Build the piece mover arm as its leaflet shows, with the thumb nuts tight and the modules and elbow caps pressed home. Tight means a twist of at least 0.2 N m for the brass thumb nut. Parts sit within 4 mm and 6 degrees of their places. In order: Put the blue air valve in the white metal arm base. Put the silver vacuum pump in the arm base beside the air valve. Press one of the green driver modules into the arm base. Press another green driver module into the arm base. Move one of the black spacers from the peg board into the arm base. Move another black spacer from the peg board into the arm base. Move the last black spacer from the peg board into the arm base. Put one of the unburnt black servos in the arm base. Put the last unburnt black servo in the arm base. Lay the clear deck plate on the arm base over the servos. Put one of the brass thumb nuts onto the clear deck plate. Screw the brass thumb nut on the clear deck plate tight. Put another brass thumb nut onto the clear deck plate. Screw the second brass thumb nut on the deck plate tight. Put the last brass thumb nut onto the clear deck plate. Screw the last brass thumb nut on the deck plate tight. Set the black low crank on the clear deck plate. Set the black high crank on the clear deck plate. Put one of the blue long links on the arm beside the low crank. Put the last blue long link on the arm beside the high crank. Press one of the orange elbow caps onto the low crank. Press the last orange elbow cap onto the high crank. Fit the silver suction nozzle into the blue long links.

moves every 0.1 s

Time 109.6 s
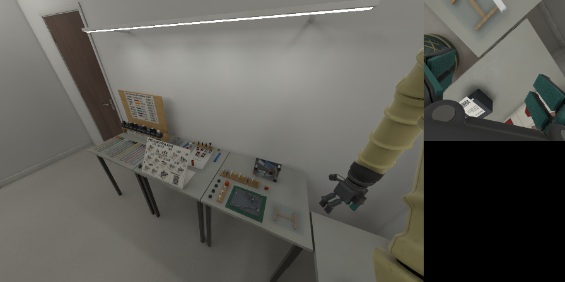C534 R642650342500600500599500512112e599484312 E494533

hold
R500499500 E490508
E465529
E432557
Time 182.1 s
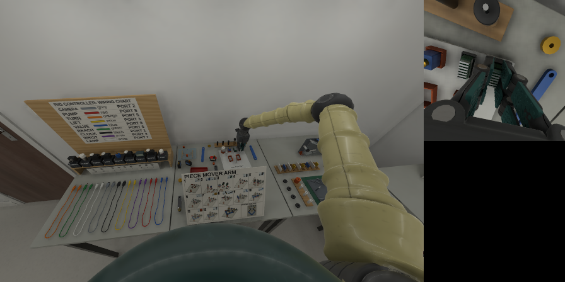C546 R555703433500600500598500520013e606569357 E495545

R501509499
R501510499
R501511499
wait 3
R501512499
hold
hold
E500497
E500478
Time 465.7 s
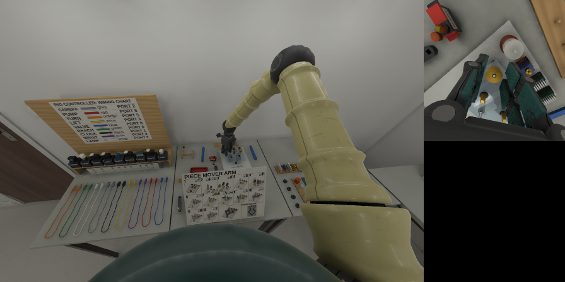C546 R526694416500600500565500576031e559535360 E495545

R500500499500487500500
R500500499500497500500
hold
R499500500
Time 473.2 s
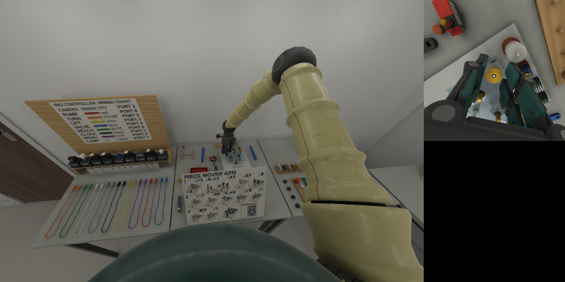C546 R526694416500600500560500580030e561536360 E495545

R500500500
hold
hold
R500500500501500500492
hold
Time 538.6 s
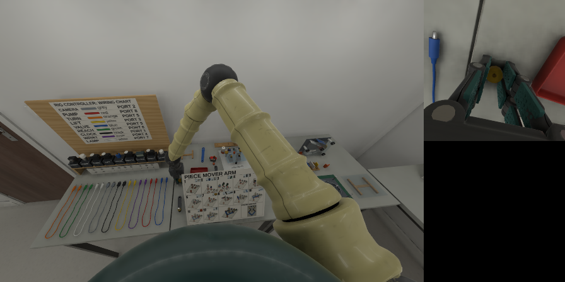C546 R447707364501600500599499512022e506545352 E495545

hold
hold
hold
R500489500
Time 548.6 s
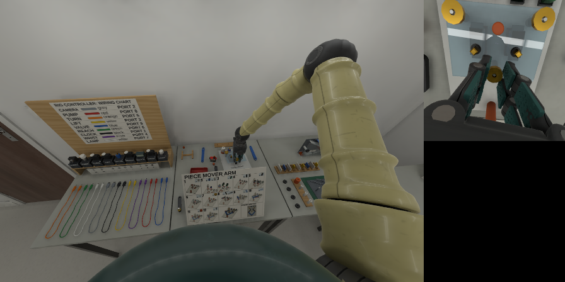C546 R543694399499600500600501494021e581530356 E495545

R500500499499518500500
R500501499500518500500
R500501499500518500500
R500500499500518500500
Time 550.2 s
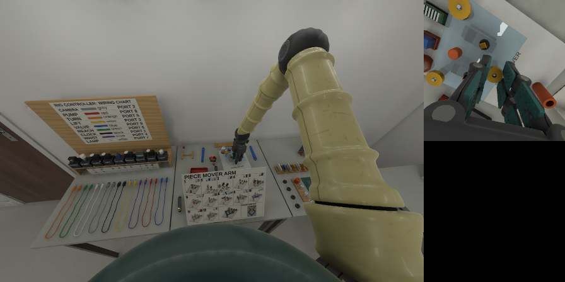C546 R543694399500600500538500407021e560525357 E495545

R500500499500508500500
hold
hold
R499500500499500500515
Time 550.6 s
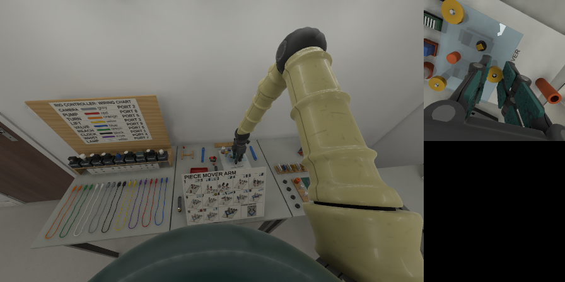C546 R543694399500600500531501405021e559525356 E495545

R500501500499500499509
R500502500
hold
R499501500
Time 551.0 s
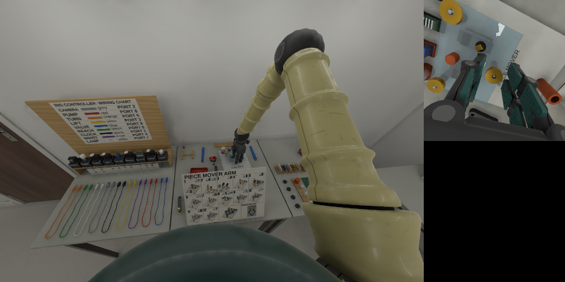C546 R543695399501600500531499405036e559526357 E495545

hold
hold
hold
R500499500
hold
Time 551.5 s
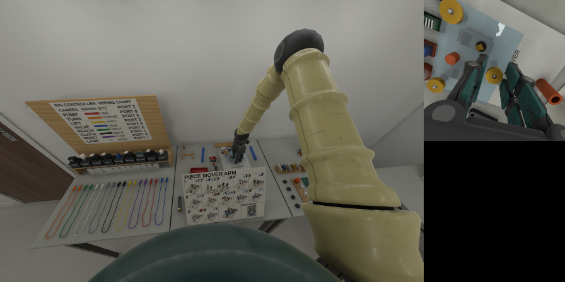C546 R543695399501600500531499405030e558526357 E495545

hold
hold
hold
R499500500500496500500
R500500500500478500500
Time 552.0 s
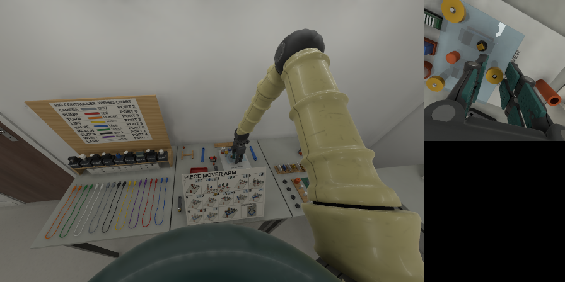C546 R543695399500600500533499406030e559526357 E495545

R500500500500459500500e525504500
R500500500500450500500
R501500500500448500500
R500500500500448500500
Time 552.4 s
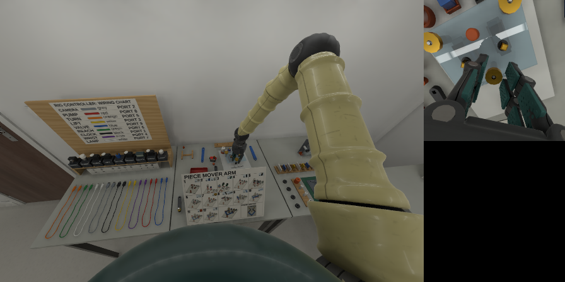C546 R543695399501600500591499459030e569528357 E495545

R499500499500448500500
R499500499500448500500e535512498
R500500500500449500500
R501500500500449500500
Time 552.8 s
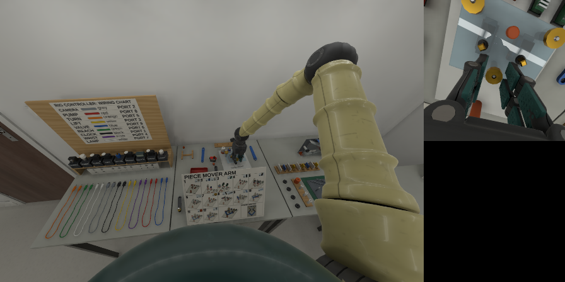C546 R543695399501600501593499536030e583532356 E495545

R499500500499448500500
R499500499500448500500e530516496
R500499500500449500500
R500500500500449500500
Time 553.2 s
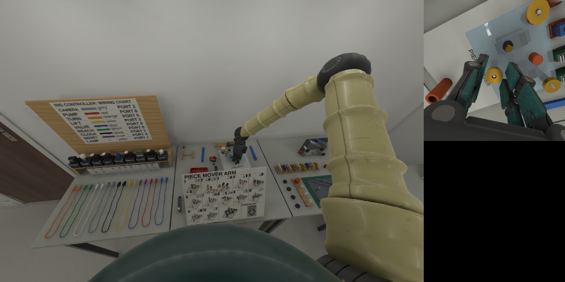C546 R543695400501600500539499592031e595538355 E495545

R500500500500452501500e521513496
R499500499500470500500
R500499500500490500500
R499500500
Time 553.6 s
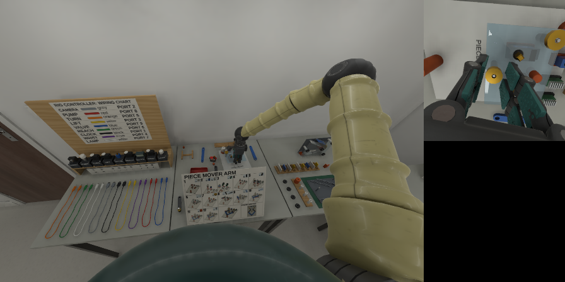C546 R543695399500600500503500600031e601541354 E495545

hold
hold
R500499500500500500486
hold
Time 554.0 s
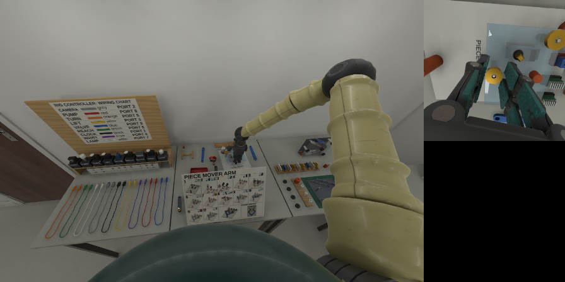C546 R543695399500600500503500600022e601542354 E495545

hold
R500500500
hold
R500500500500500500493
hold
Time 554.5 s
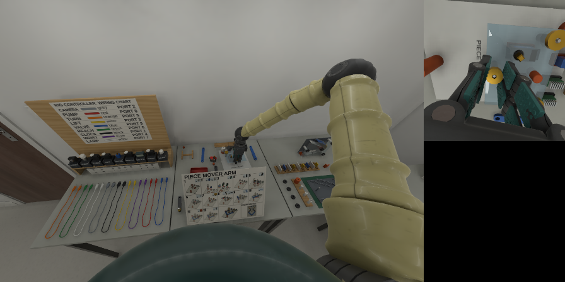C546 R543695399500600500503500600022e601542354 E495545

R500500500500500500504
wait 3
R500500500500522500500e493496502
R500500500500544500500e484490503
R500500500500552499500e479488504
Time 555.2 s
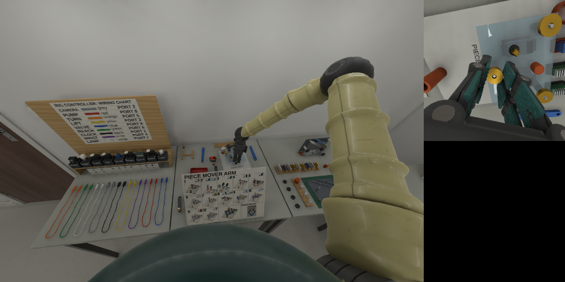C546 R543695399500600500535500594022e598540355 E495545

R499500500500553499500
R500500500500552500500
R500500500500552500500e472486504
R500500500500552499500
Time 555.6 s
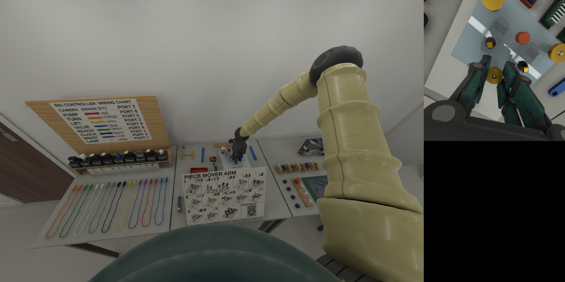C546 R543695399500600500588500548022e587534356 E495545

R500500500500551499500e471488503
R500500500500552500500
R500499500500552500500
R500499500499552500500
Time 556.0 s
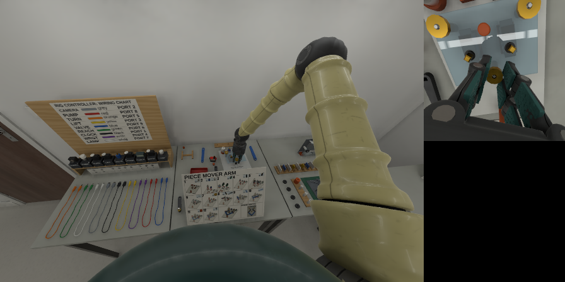C546 R543695399500600500592500462022e573529357 E495545

R500499500499552500500
R500499500500551499500
R500499500500547499500e473495500
R500499500500530499500
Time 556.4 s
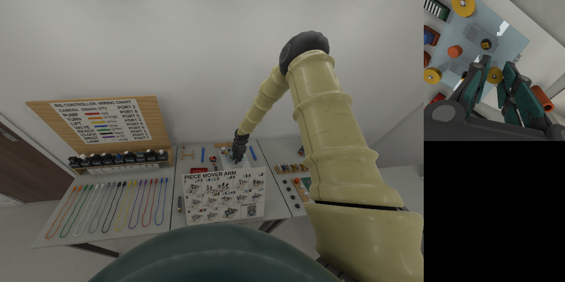C546 R543695399500600500540500408022e562527357 E495545

hold
hold
hold
R500499500500500500515
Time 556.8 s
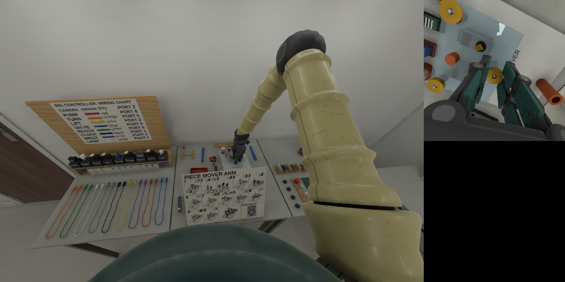C546 R543695399500600500531500405022e560526357 E495545

R500499500500500500509
hold
hold
R499500500500488500500
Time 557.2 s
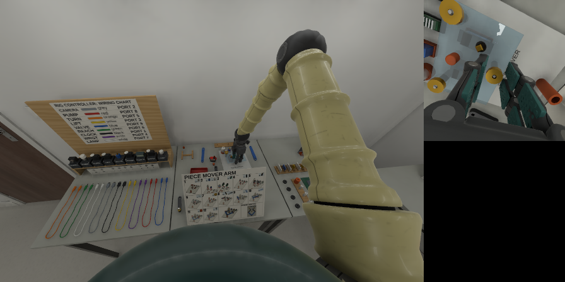C546 R543695399500600500531500405031e560526357 E495545

R499500500500467500500
R500500499500453500500e525505500
R500500499500448500500
R500500500500448500500e530508499
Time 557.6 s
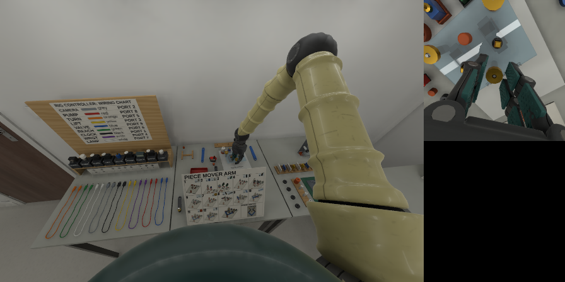C546 R543695399500600500581500442031e569528357 E495545

R500500500500448500500
R500500499500448500500e532511498
R500500499500448500500
R500500500500449500500e531513497
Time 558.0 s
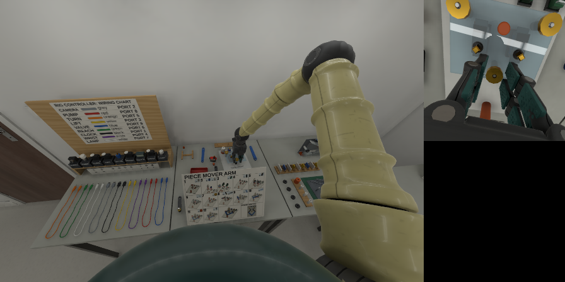C546 R543695399500600500598500518031e583532356 E495545

R500500500500449500500
R500500500500448500500e528515496
R499500500500448500500
R499500500500449500500e524514496
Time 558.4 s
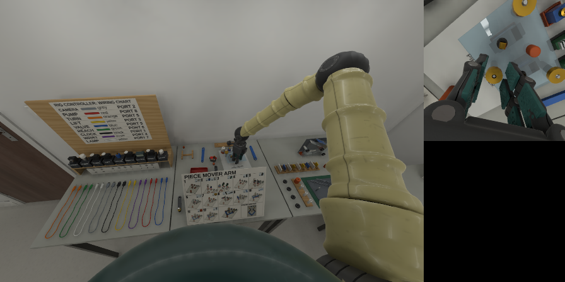C546 R543695399501600500556500583031e595538355 E495545

R500500500500449501500
R500500500500460501500
R500499500500481500500
R499500499
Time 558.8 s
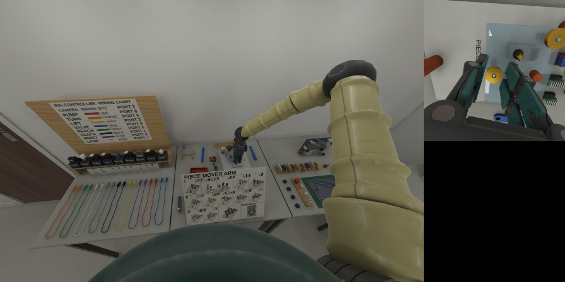C546 R543695399500600500503500600031e601542354 E495545

hold
hold
hold
R500500500500500500486
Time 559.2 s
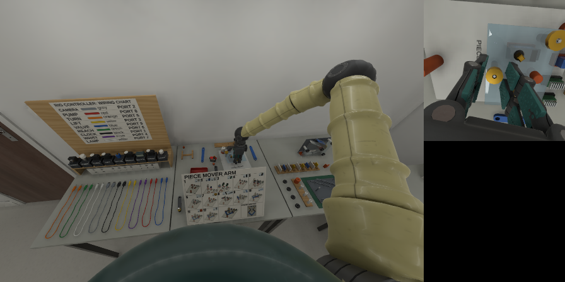C546 R543695399500600500503500600031e601542354 E495545

hold
hold
hold
hold
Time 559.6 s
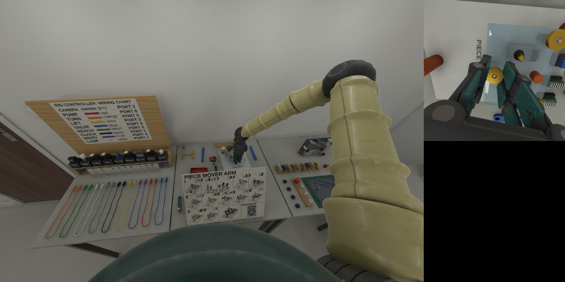C546 R543695399500600500503500600021e601542354 E495545

R500499500501501500493
R500499500501501500504
R500499500500500500500
hold
hold
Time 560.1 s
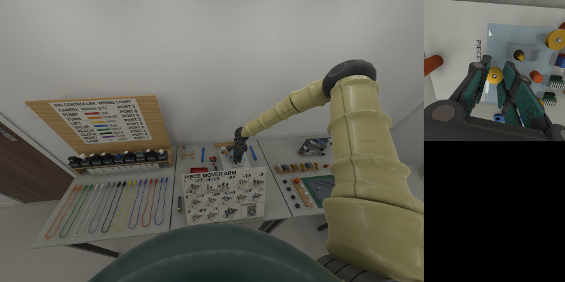C546 R543695399500600500504500600021e601542354 E495545

hold
R499499500500522500500e494496501
R499499500500544500500
R499499500500551500500e480487504
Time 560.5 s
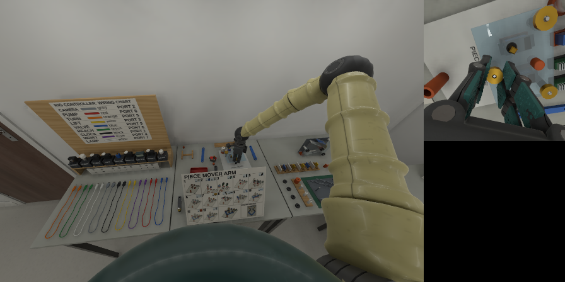C546 R543695399500600500545500589021e598540355 E495545

R499499500500552500500e479487504
R499499500500552500500
R499499500500552500500e474487503
R499499501500551499500
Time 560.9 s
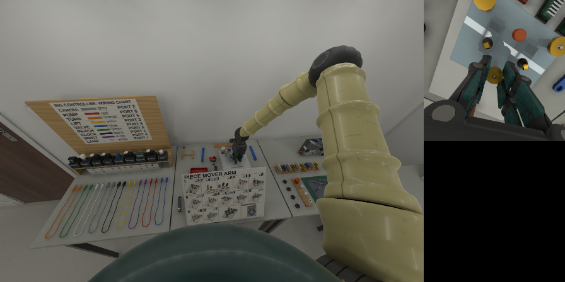C546 R543695399500600500595500530021e588534356 E495545

R500499501500552499500
R500499501500552500500e471489502
R500499501500552500500
R500499501500552499500e470490502
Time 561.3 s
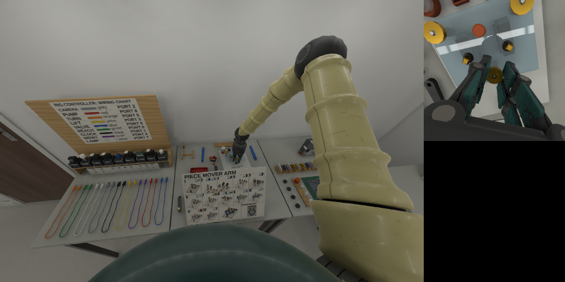C546 R543695399500600500588500453021e575529357 E495545

R500499501500552499500
R500499501500552500500
R500499500500548499500
R501499500500530499500
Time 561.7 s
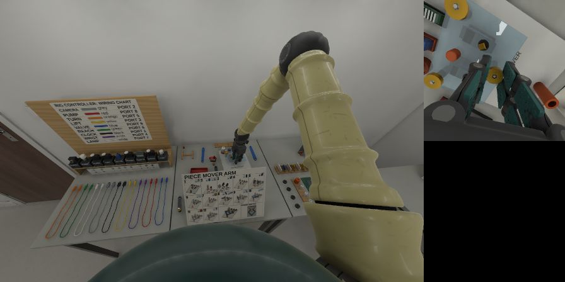C546 R543695399500600500534500406021e562527357 E495545

hold
hold
R501499500500500500515
R500499500500500500509
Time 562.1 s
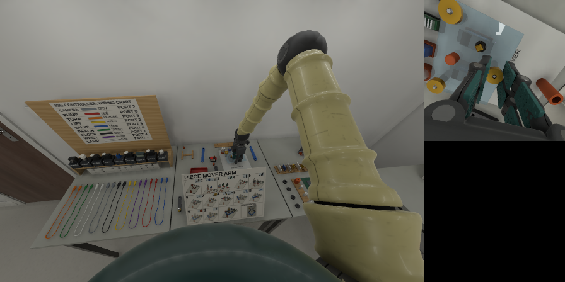C546 R543695399500600500530500405028e561527357 E495545

hold
hold
R500500500500496500500
R500500500500477500500
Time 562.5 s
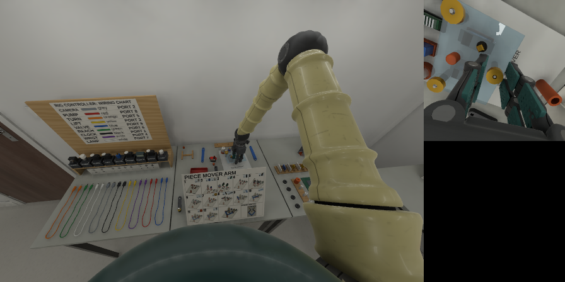C546 R543695400500600500537500407030e561526357 E495545

R500500499500457500500e522504499
R500500499500450500500e528506499
R500500499500449500500
R499499500500448500500e531508499
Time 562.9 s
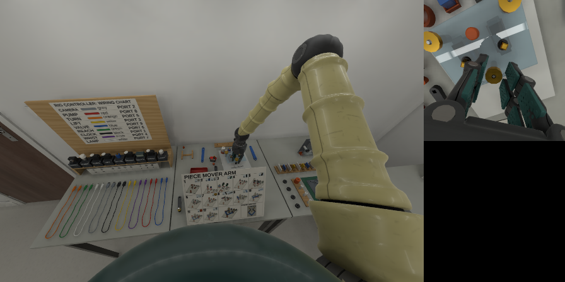C546 R543695399500600500591500459030e572528357 E495545

R499500500500448500500
R500500500500449500500e532512497
R500500500500449500500
R500500500500448500500e530513497
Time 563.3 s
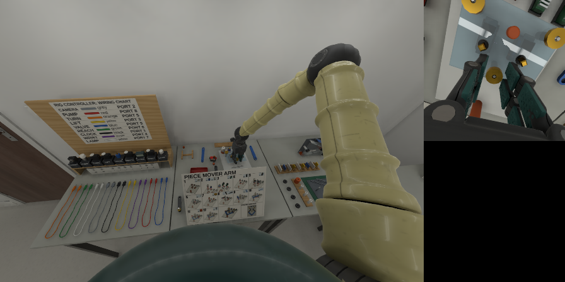C546 R543695399501600500593499537030e586533356 E495545

R500500500500448500500
R500500500500449500500e527514496
R499499500500449501500
R499500499500448501500
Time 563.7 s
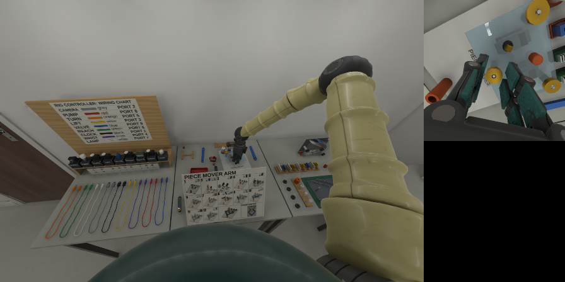C546 R543695399500600500539500592030e598540355 E495545

R499500500500452500500e517511496
R499500500500471500500
R500500500500490500500
hold
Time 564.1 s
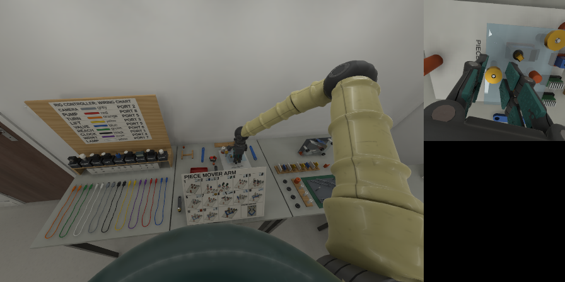C546 R543695400500600500503500600030e602543354 E495545

hold
R499499499500501500486
hold
hold
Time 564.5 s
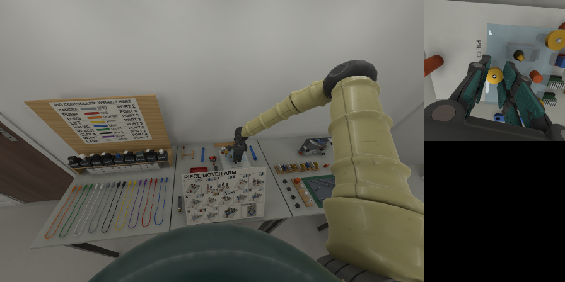C546 R543694399500600500504500600022e602542354 E495545

hold
R500499500500500500492
hold
hold
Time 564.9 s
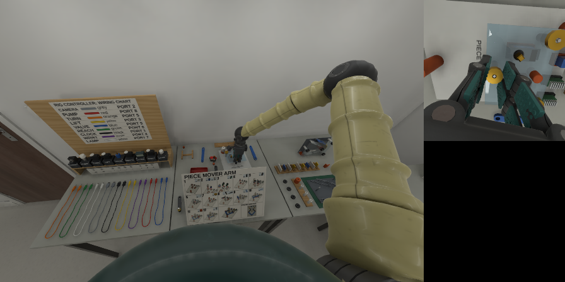C546 R543694399500600500504500600022e602542354 E495545

R499500500501522500500
R500500500501544500500e485490503
R499500500500551500504
R500499500500552500500
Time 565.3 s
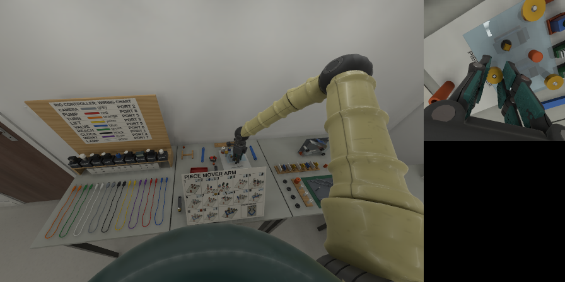C546 R543695399500600500562500579022e597539355 E495545

R500499500500552500500e476486504
R500499500500552500500
R500499500500552499500e473487504
R500499500500552499500
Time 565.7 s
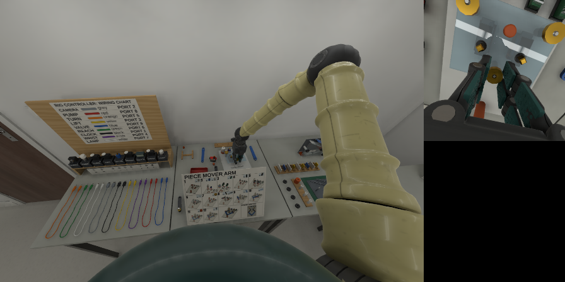C546 R543695399500600500599500510022e586534356 E495545

R500499500500551500500
R500499500500552500500
R500499500500552499500e469490501
R500499500500551499500
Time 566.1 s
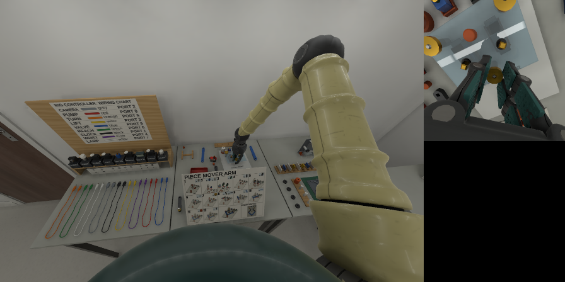C546 R543695399500600500577500436022e573529357 E495545

R500499500500552500500
R500499500500548500500
R500499500500529499500
R500499500500510499500
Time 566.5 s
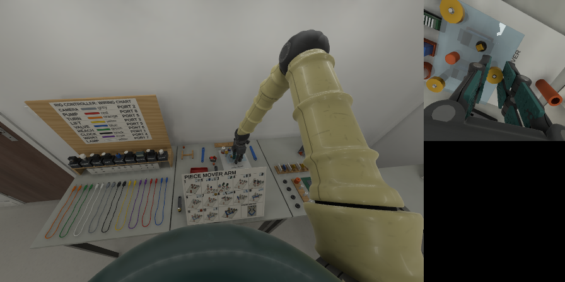C546 R543695399500600500531500405022e562526357 E495545

hold
hold
R500499500500500500514
R500499500499500500509
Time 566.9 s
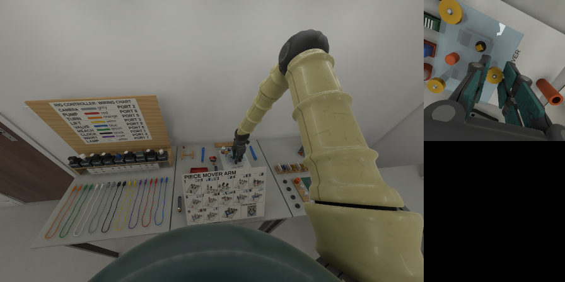C546 R543695399500600500530500405033e562526357 E495545

hold
hold
hold
hold
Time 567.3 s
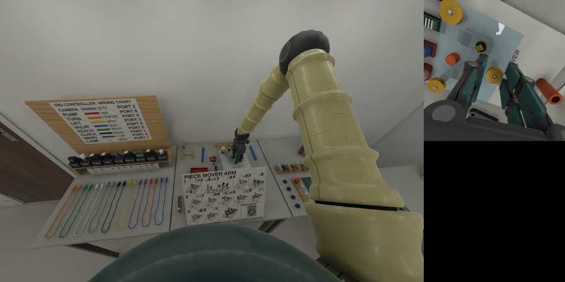C546 R543695399500600499531499405031e562526357 E495545

R500500499500488500500
R500500499500467500500e517503500
R500500500500452500500
R500500500501448500500e530507499
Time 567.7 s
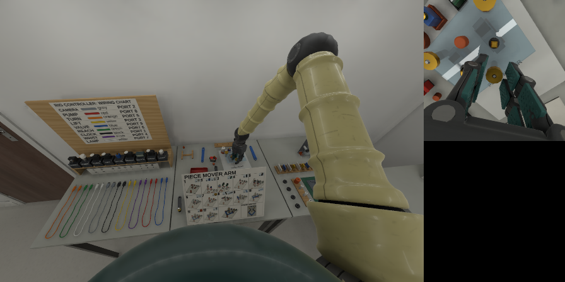C546 R543695399500600499568499427031e568528357 E495545

R500500500500448500500
R500499500500449500500
R500500500500449500500
R499500500500448500500e532513497
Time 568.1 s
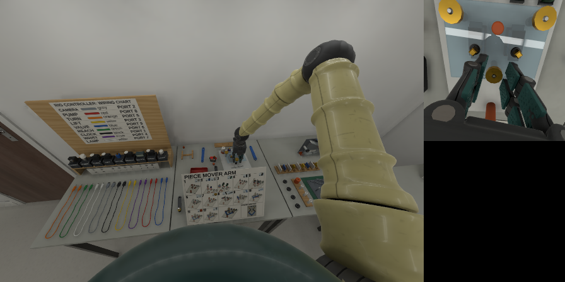C546 R543695399501600500600499507031e581531356 E495545

R499500500500448500500
R501500500500448500500
R500500500500448501500e528515496
R499499500500449501500
